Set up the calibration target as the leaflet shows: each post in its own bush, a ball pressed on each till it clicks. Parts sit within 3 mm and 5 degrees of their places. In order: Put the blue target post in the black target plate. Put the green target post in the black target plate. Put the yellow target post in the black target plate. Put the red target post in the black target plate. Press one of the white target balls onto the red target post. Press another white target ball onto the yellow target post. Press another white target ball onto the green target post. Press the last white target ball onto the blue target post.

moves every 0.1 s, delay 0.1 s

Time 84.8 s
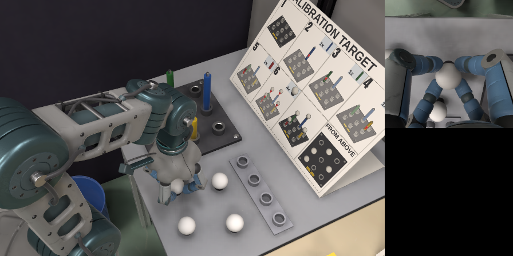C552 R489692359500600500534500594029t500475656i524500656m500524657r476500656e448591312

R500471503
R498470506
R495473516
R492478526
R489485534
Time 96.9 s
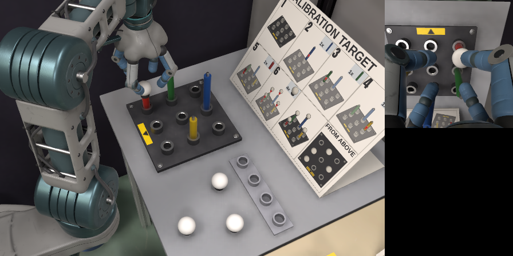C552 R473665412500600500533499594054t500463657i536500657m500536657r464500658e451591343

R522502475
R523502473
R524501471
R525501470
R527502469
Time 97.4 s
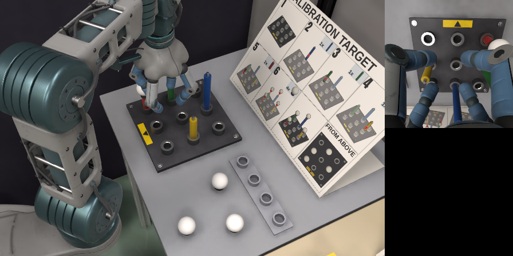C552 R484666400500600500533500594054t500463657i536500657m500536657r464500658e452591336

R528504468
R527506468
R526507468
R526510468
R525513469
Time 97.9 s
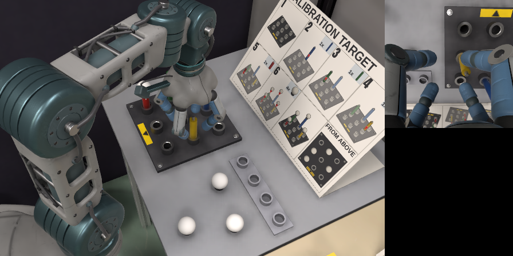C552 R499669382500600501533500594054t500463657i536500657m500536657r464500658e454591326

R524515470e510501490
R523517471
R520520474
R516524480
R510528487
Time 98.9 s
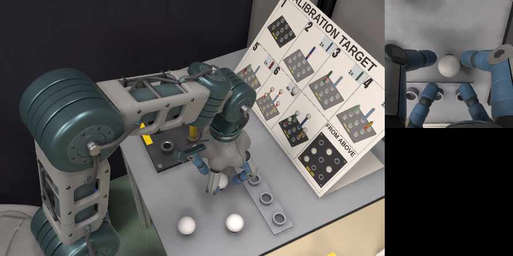C552 R513693364500600500533500594054t500463657i536500657m500536657r464500658e464593326

R500511501
R500507501
R499503501
hold
R500500500
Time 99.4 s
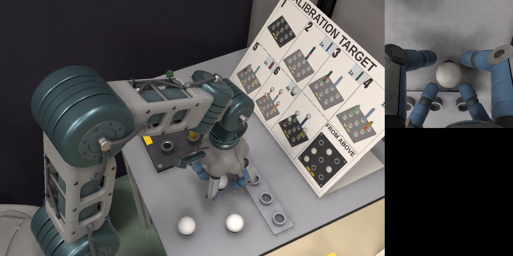C552 R513697364500600500533500594054t500463657i536500657m500536657r464500658e465593327

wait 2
Ri501500500m500501500
R501501500t500504500i495500500m500495500r505500500
Ri495500500m500495500
Rt500504500r505500500
Rt500504500i495500500m500495500r505500500
Rt500504500i495500500m500495500r505500500
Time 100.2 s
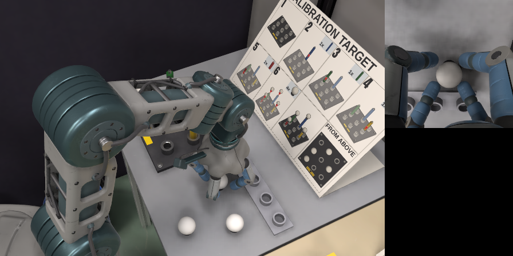C552 R514697364500600500533500594045t500468657i532500657m500532657r469500658e466593327

Rt500504500m500495500r505500500
Rt500504500i495500500m500495500r505500500
Rt500504500i495500500m500495500r505500500
Rt500505500i501500500m500500499r500500499
Rt500510495i483500492m500483492r517500492
Rt500521488i467500480m500467480r534500480
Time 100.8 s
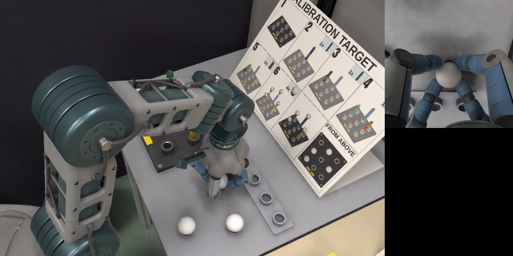C552 R514697364500600500533500594034t500474658i527500658m500527658r474500658e466593327

Rt500528482i456500469m500456469r544500469
Rt500527484m500457470
hold
Ri458500471
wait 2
R500497500
R500493500
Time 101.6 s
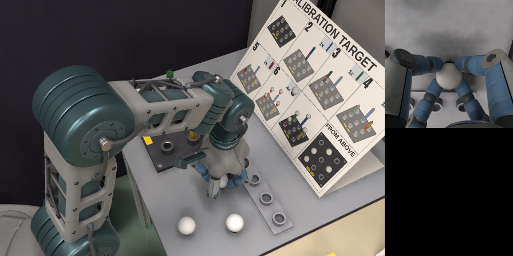C552 R514697364500600500533500594030t500476656i525500656m500525657r476500657e466593327

R500486500
R500480500
R499474500
R499470500
R498466504
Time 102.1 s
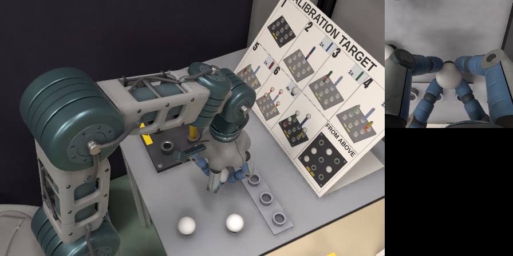C552 R514689364500600500533500594030t500476656i525500656m500525657r476500657e462592325

R496464509
R492467518
R487472526e497500506
R484477531
R484480532
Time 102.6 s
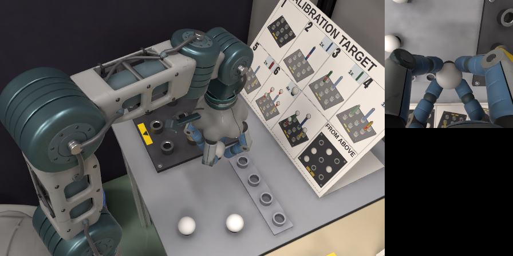C552 R510672371500600500533500594030t500476656i525500656m500525657r476500657e457591324

R485483534
R485487534
R486493532
R486499530
R489505523500500500500
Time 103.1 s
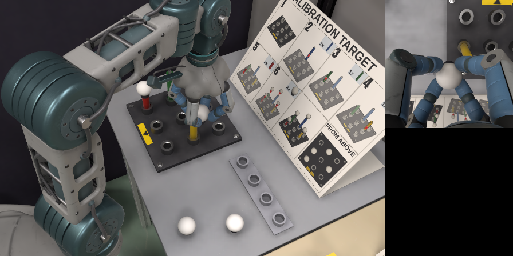C552 R501664390500600500534500594030t500476656i525500656m500525657r476500657e457591334

R493510516
R497511508t500526485i458501470r542501469
R499509503i458501470r542501469
Ri458501470r542501469
Ri458501471r542501470
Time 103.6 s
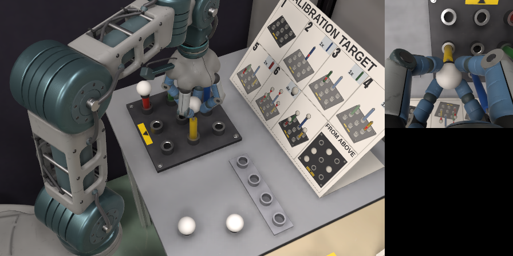C552 R498668396500600500534500594030t500476656i525500656m500525657r476500657e458592338

Ri458501471r542501470
Ri458501471r542501470
Ri458501470r542501469
R500501499i458501470r542501470
Ri458502470m500457469r542502470
R500502499i458502470r542502470
R500503499i458502470r542502469
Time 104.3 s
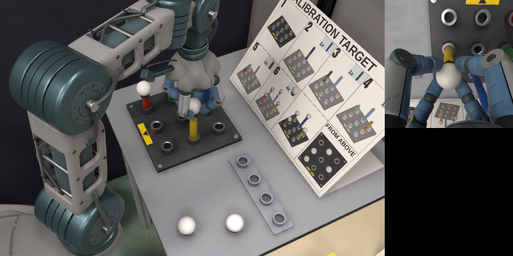C552 R499668396500600500534500594030t500476656i525500656m500525657r476500657e458592337

R500503499i458502470r542502469
R500502499501500500500i458502470r542502470
R500502499i458502470r542502470
R501502499i458502470r542502470
R501503500i458502470r542502469
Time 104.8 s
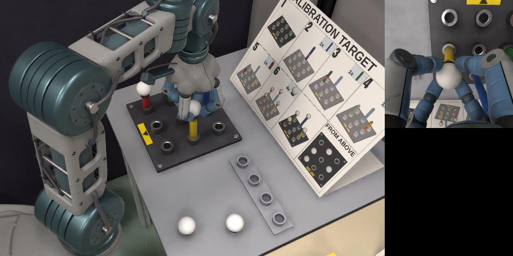C552 R499670395500600501534499594030t500476656i525500656m500525657r476500657e457592337

R500503500i458502470r542502469
R499503500i458502470r542502470
R499503500t500525486i458502470r542502470
R500503500i458502470r542502470
R501502500i458502470r542502470
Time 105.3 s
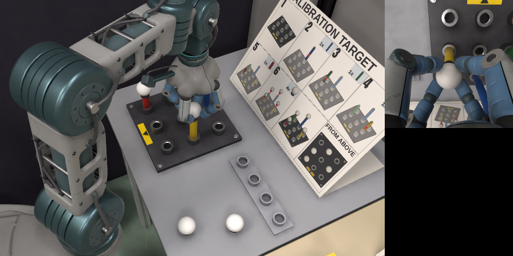C552 R499672395500600501534499594030t500476656i525500656m500525657r476500657e458592337

R500502500i458502470r542502470
R500503501i458502470r542502470
R499503501i458502470r542502470
R500503500i458502470r542502470
R500502500i458502470r542502470
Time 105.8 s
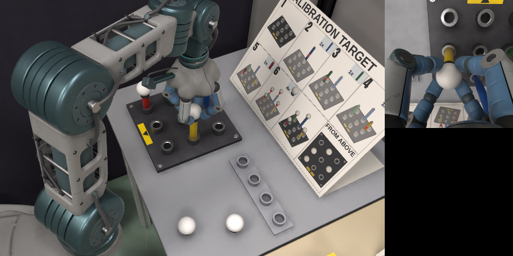C552 R499673395500600501534499594030t500476656i525500656m500525656r476500657e458592337

R500504500i458502470r542502470
R500505500i458502470r542502470
R500505499i458502470r542502470
Ri458502470r542502470
R500500500500500500500i458502470r542502470
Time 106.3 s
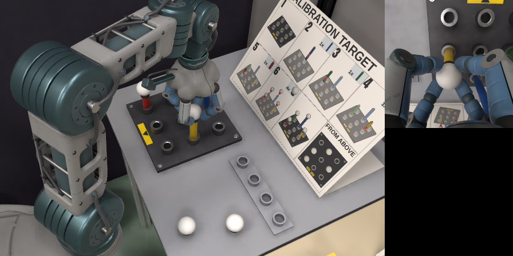C552 R499673395500600501534499594030t500476656i525500656m500524656r476500657e458592337

Ri458502470r542502470
Ri458503470r542503470
Ri458503470r542503470
Ri458503470r542503470
Ri458503470r542503470
Ri458503470r542503470
R500500500499500500500i458503470r542503470
R500499500i458503470r542503470
R500497499i458503470r542503470
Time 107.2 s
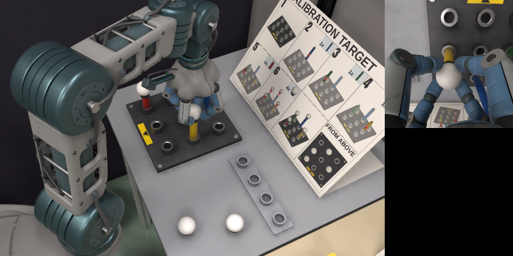C552 R499673395500600501534499594030t500476656i525500656m500524656r476500657e458592338

R500496498i458503470r542503470
R500495499i458503470r542503470
R500495500i458503470r542503470
R500496500i458503470r542503470
R500497499i458503470r542503469
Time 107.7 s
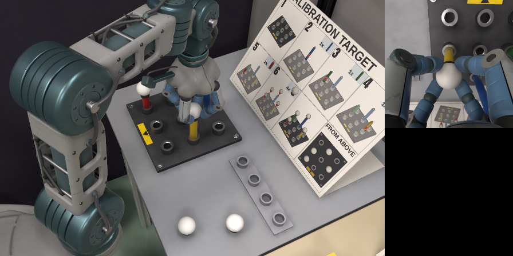C552 R499671395500600501534499594030t500476656i525500656m500524656r476500657e458592337

Ri458503470r542503469
Ri458503470r542503469
Ri458503470r542503469
Ri458503470m500457468r542503469
Ri458503470r542503469
R500500500i458503470r542503469
R500502501i458503470r542503469
R500503501i458503470r542503470
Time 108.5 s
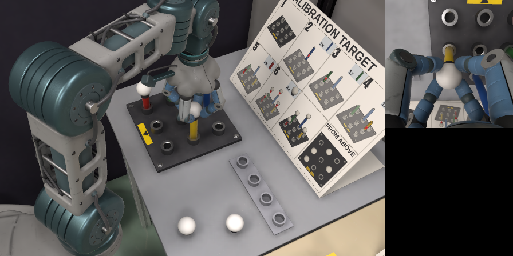C552 R499671395500600501534499594030t500476656i525500656m500524656r476500657e458592337

R500504500i458503470r542503469
R500504499i458503470r542503469
R500504499i458503470r542503469
R500504500i458503470r542503469
R500504500i458503470r542503470
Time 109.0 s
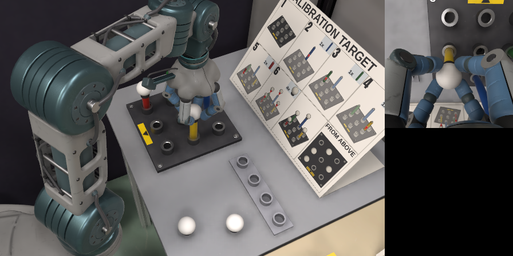C552 R499673395500600501534499594030t500476656i525500656m500524656r476500657e458592337

R500504499i458503470r542503470
Rt500524487i458503470r542503470
Ri458503470r542503470
R500500500i458503470r542503470
Ri458503470r542503470
Ri458503470r542503470
Ri458503470r542503470
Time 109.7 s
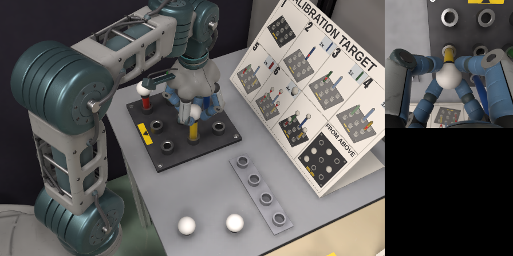C552 R499673395500600501534499594032t500475656i525500657m500525657r475500657e458592337

Ri458503470r542503469
Ri458503470r542503469
Rt500513494i476502488m500475487r524502488
Rt500500499i499500500m500499500r500500501
Rt500498500i502500500m500502500r498500500
Rt500496500i504500500m500504500r496500500
Rt500492500i508500499m500509499r490500499
Rt500490501i510500500m500510500r489500500
Rt500494501i507500500m500507500r493500500
Ri503500501m500503501
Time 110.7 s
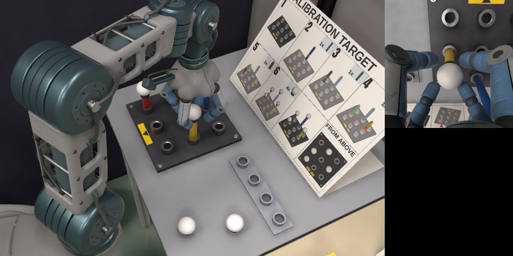C552 R499673395500600500534500594051t500465657i535500657m500535657r465500657e458592338

R500499500
R500496500
R500491500
R500485501
R500481501
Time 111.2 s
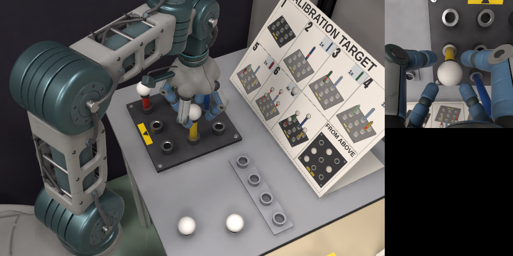C552 R499670395500600501534499594054t500464657i536500657m500536657r464500657e457592337

R499480500
R499482500
R500486500499500501500
R500491501
hold
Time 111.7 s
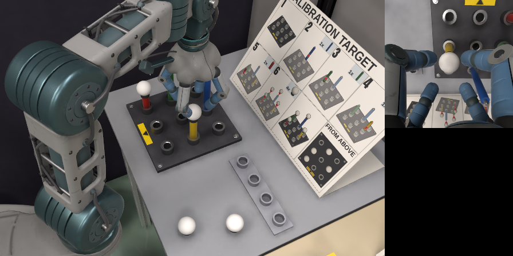C552 R499662395500600500534500594053t500464657i536500657m500536657r464500657e456591337

hold
hold
R500500497
R499500493
R499500488
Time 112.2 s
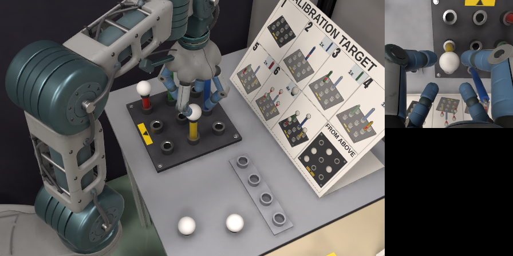C552 R498661394500600500533500594053t500464657i536500657m500536657r464500657e456591336

R499499483
R499499478
R498499475
R499500471500500500500
R500501467
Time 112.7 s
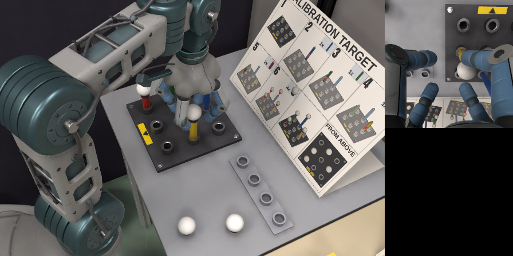C552 R498661382500600500533500594053t500464657i536500657m500536657r464500657e452591327

R499505464
R498509463
R497512463
R496515462e488501473
R496518461
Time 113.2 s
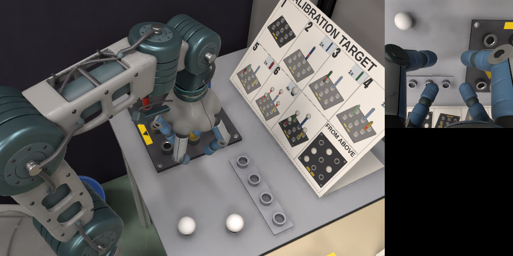C552 R497667363500600500533500594053t500464657i536500657m500536657r464500657e446591313

R497519461
R497518462500500500500
R497518462
R498520465
R498523472
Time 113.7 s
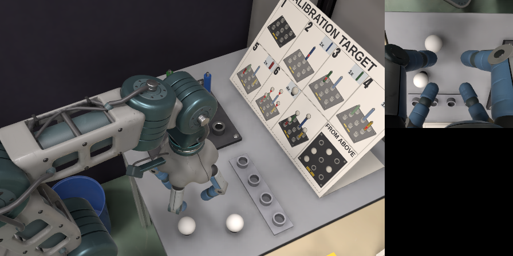C552 R496677343500600501533499594053t500464657i536500657m500536657r464500657e439592303

R499527481
R499530488
R500529495e512497501
R500527498e515497500
R500522499e514498501
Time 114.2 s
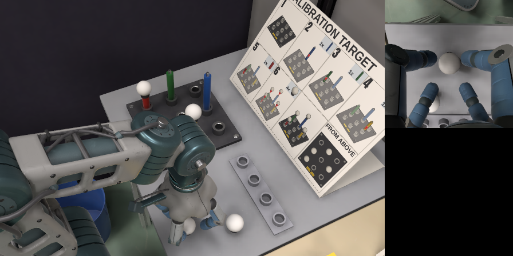C552 R496690337500600500533500594053t500464657i536500657m500536657r464500657e441591303

R500518500e512499501
R500512501e509499500
R499508500e505499499
hold
hold
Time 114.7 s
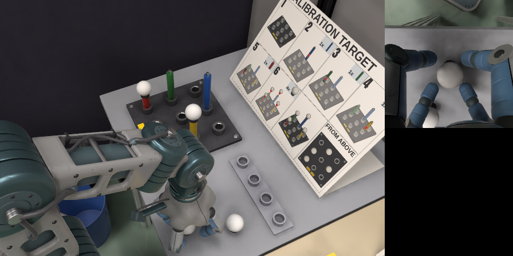C552 R495698337500600500533500594053t500464657i536500657m500536657r464500657e447590304

hold
R499499500t500499500i501500500r499500500
R499498500t500504500i495500500m500495500r504500500
R499499501
Ri495500500m500495500r504500500
Rt500504500i495500500m500495500r504500500
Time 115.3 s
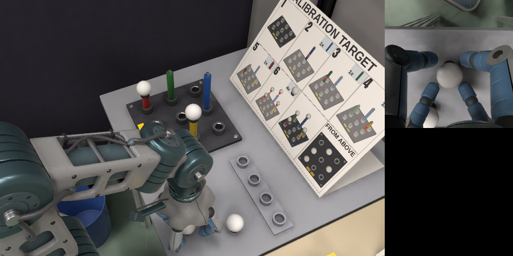C552 R495697337500600500533500594046t500467657i532500657m500533657r467500657e447590303

Ri495500500m500495500r504500500
Rt500504500i495500500m500495500r504500500
Rt500504500i495500500m500495500r504500500
Rt500504500i495500500m500495500r504500500
Rt500504500i499500500m500499500r504500500
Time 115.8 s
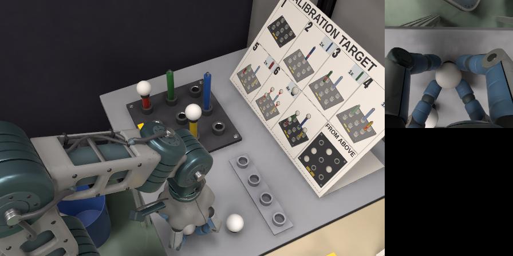C552 R495697337500600500533500594034t500473657i526500658m500526658r472500657e447590303

Rt500504498i492500496m500491496r507500497
Rt500515492i474500486m500474486r524500487
Rt500521489i466500480m500466480r532500481
Ri468500481
Rr530500483
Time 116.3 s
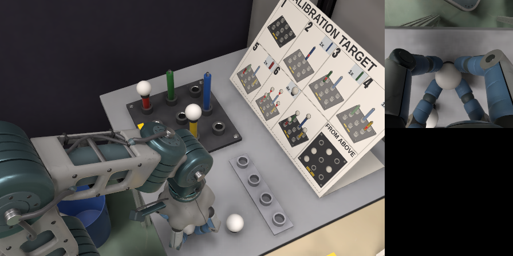C552 R495697337500600500533500594030t500475656i524500657m500524657r475500656e447590303

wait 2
R500497500
R500494500e498500493
R500490500e497500491
R499487499e495500492
R499482501
R499479501
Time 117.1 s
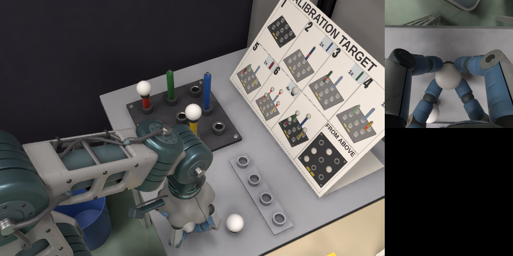C552 R495693337500600500533500594030t500475656i524500657m500524657r475500656e444590300

R500475500
R500473501t500522488i465500477m500464477r534500479
R500471506t500525486i461500473m500460473r538500475
R499470512t500527484i458500470m500457469r541500471
R498472521
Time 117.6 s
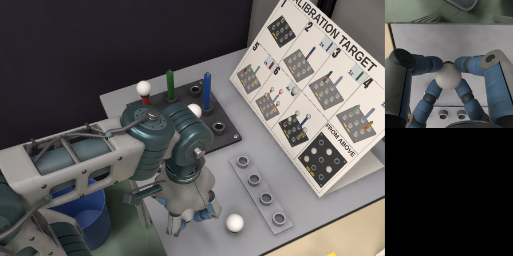C552 R495679339500600501533499594030t500475656i524500657m500524657r475500656e440591297

R496476529r541500472
R495478535
R495479536
R496478537
R496478538
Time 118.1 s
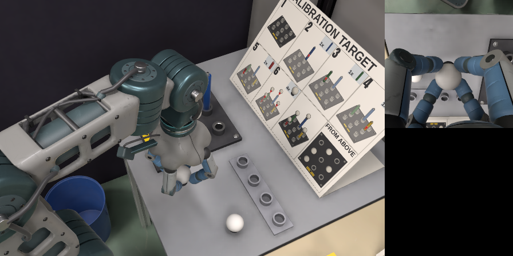C552 R492666355500600500533500594029t500476656i524500657m500524657r475500656e444591303

R495479540
R494481542
R494488543
R494495544t500524487i461500473m500460472r538500475
R495498544t500525486i460500472m500459471r539500474
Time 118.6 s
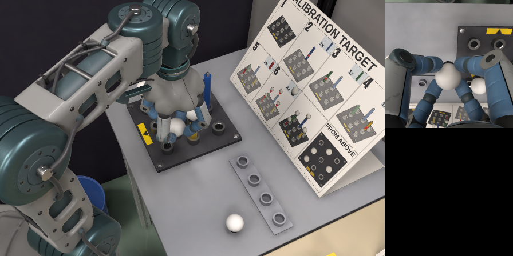C552 R489657377500600500533500594029t500476656i524500657m500524657r475500656e451590318

R494498544t500522488i463500476m500462475r535500477
R494499544t500520490i467500480m501466479r532500481
R494500544t500518491i469500482m501468481r530500483
R496500543
R497500542t500521489i465500478m501464477r534500479
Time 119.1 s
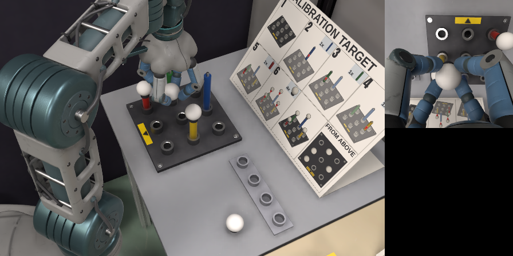C552 R486656400500600500534500594030t500475656i524500657m500524657r475500656e455592337

R497500539t500520490i467500480m501466479r532500481
R496501536t500523488i463500476m501462475r536500477e506507530
R496501532t500525486i460500472m501459471r539500474e504507527
R496502529t500526485i458500470m501457469r541500472e503506525
R497503526t500524487i460500473m501460472r538500475e501505521
